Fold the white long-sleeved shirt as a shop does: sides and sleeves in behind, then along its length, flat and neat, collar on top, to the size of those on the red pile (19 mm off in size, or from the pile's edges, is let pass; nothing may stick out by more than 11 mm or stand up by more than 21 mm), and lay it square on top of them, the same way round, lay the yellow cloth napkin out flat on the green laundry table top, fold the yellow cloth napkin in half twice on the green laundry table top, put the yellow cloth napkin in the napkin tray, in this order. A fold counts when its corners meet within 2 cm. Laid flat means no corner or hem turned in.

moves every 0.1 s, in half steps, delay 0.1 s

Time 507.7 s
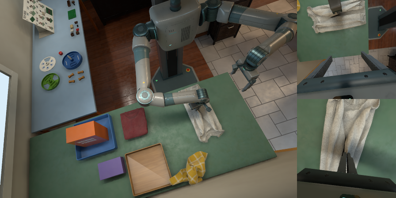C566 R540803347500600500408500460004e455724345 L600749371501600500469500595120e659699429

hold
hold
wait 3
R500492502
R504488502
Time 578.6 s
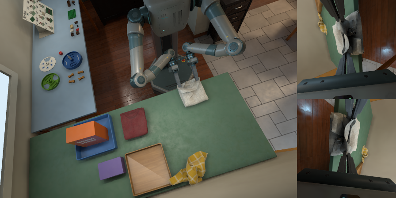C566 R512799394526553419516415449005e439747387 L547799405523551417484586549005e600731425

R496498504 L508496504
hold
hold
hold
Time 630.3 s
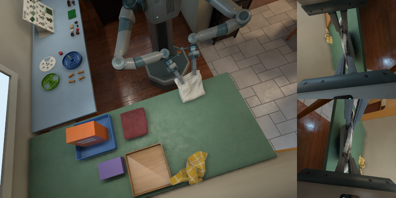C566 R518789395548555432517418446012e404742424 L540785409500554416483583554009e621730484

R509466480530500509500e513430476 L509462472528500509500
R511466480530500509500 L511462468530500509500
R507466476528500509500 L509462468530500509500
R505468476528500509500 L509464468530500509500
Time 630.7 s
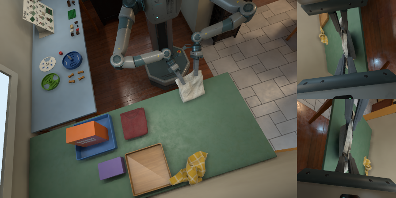C566 R520784391545568442521429432012e406730420 L542778404497567426478572566009e623716482

R505472474528500507500 L509464468528500509500
R509472474530500507500 L511464466528500509500
R511474474530500507500 L511468466528500509500
R513476470528500509500 L511470464528500509500
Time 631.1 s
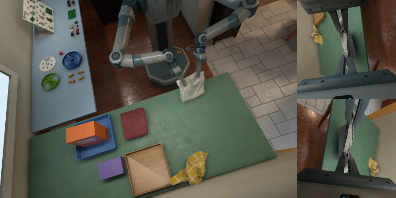C566 R521779387541579455524443422012e408721417 L544773398493579439475558578009e622705481

R515476469528500509500 L511472462528500509500
R513476466528500509500 L512470460528500509500
R511472468528500509500 L513468462528500509500
R507468470526500507500 L511464464528500509500
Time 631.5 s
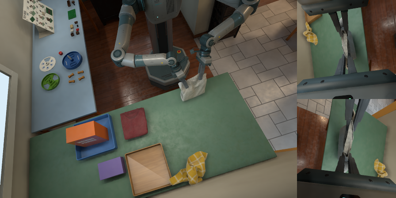C566 R524775381536588469527459413012e415715415 L546768391488588453472542586009e619699478

R501458472524500507500 L505456466526500509500
R495450474522500507500 L499450468524500507500
R487444477522500507500 L489442470522500507500
R479438481522500507500 L481436471520500507500
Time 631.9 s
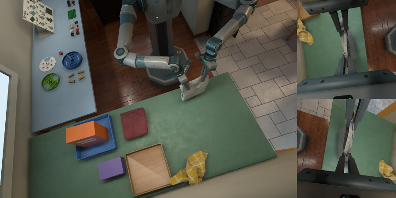C566 R524769375532593483528474408012e422710414 L548761385483593468471526592009e613695473

R474436487518500505500 L477434479516498505500
R472436493512500504500e510462500 L474436489512498502500
R470438495506500502500 L470440497
R470442497 L470442501e465470485
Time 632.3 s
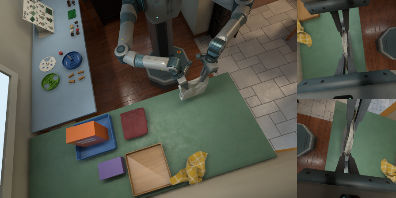C566 R521759372529595494529485406012e424704414 L544751380480595478469516594009e604691467

R474452501 L474454503
R480466501 L480466501
R488482504 L490482502
L496490502
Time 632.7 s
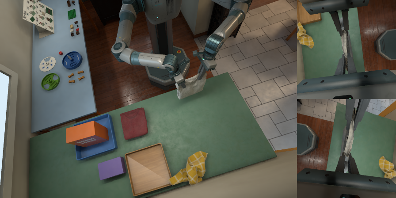C566 R516750372529596494529486405012e421699415 L540743380480596478469515594009e600686466

hold
hold
hold
hold
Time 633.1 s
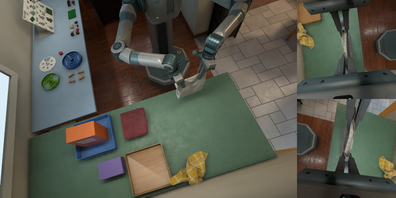C566 R515750372529596495529486405012e421699415 L539742380480596478469515594009e599685466

hold
hold
R500496504
hold
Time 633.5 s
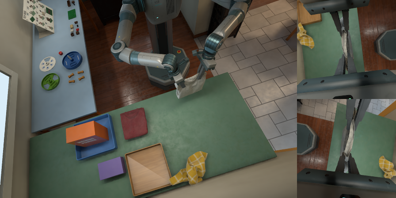C566 R515750372529596494529486405012e421699415 L539742380480596478469515594009e599685466

hold
hold
hold
hold
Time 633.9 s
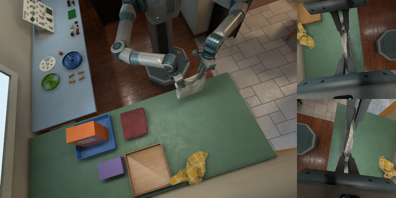C566 R515750372529596494529486405012e421699415 L539742380480596478469515594009e599685466

hold
hold
B500499500
B502494500
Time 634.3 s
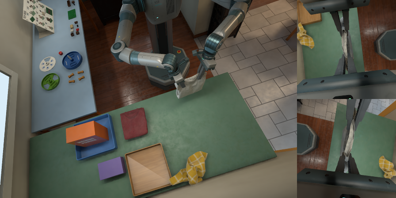C566 R515750372529596494529486405012e421699415 L539742380480596478469515594009e599685466

R498498502 L498498504502502500500 B505487499
R494500500502500500500 B509478498
R492500498 L492500498 B512469496
B514461496
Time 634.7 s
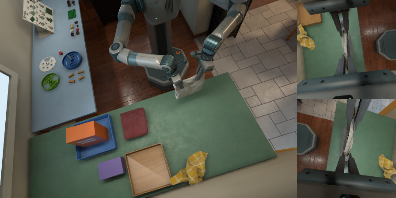C566 R511749369528596494529486405012e416699411 L535742377479596479470514594009e594686461

B517455495
B519450495
B521445494
B522441494
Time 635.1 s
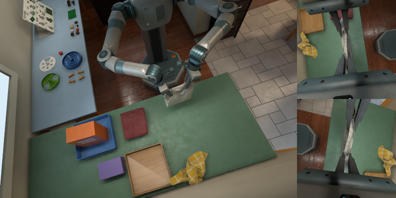C566 R491749355528596494527486405012e398699400 L515742363480596480472514595009e576685447

B523438493
B524436493
B524435493
B524436493
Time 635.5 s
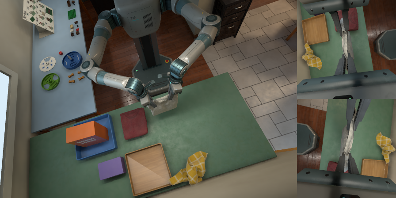C566 R464750338528596494526486404012e372699384 L488742345479596480474514595009e551686428

B523438493
B522442494
B521446494
B519451495
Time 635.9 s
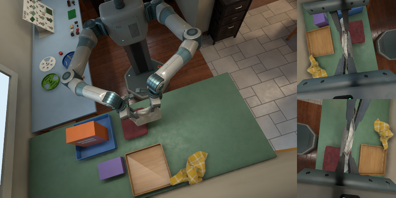C566 R436750320529596493524486404012e345699369 L460742327479596481475514596009e525685409

B516457495
B513463496
B511471497
B508480498
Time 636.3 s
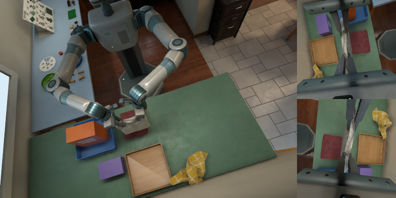C566 R416750308528596493522486403012e325699358 L440742315479596481477514596009e507685396

B505488498
L506498504500500502500
hold
hold
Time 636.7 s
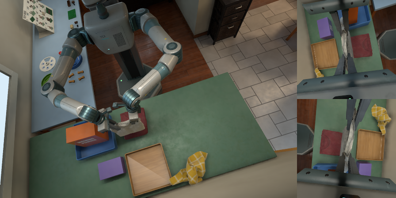C566 R410750305528596493522486403012e319699355 L434742311479596481477514596009e501685392

hold
hold
hold
hold
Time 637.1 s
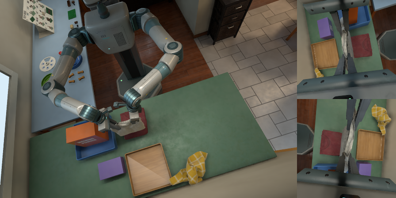C566 R410750305528596493522486403012e320699355 L434742311478596481477514596009e501686392

hold
hold
hold
hold
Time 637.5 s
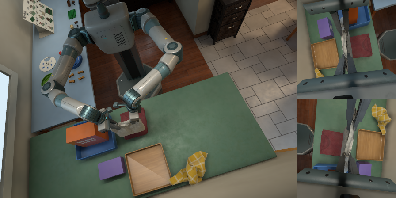C566 R410750305528596493522486403012e319699355 L434742311478596481477514596009e501686392

hold
hold
hold
hold
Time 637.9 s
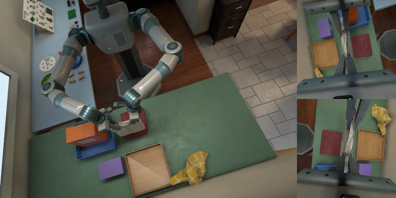C566 R410750305528596493522486403012e320699355 L434742311478596481477514596009e501686392

hold
hold
hold
hold
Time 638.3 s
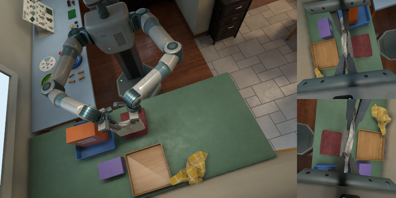C566 R410750305528596493522486403012e320699355 L434742311478596481477514596009e501686392

R502500498 L502500498
R504502490 L506502492
R509508480502500500500 L511508482502500500500
R513514470 L513514476
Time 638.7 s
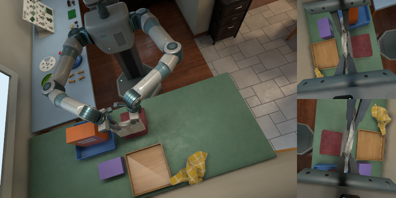C566 R410750304528596493522486403012e320699355 L435742310478596481477514596009e500686392

R515520469502500502500 L515520471504500500500
R513522468502500502500 L515524471
R513524472502500502500 L511526472504498502500
R509526474502500500500 L509528476
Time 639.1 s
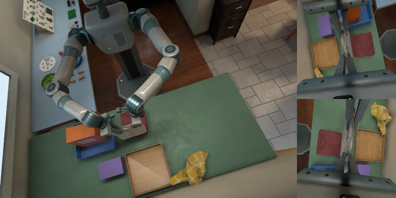C566 R413753299528596495522488403012e327701354 L437745305478596483477512597009e497689389

R509532480502500500500 L507534480
R505538484 L507540484
R503544486 L505546486
R500544488 L504548490
